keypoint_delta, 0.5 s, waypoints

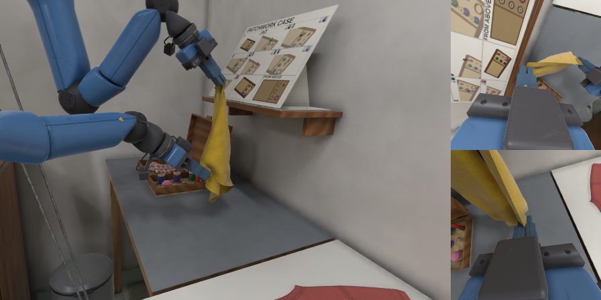R -43 245 708, 75 57 32, 40 0 -92, 5. L -18 -4 768, 62 72 32, -54 68 -50, 2. Base. Camera 420, 2 24 97, 100 -6 0

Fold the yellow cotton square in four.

R500500500492500521510500479 L500500500502497502497503498 B500500500
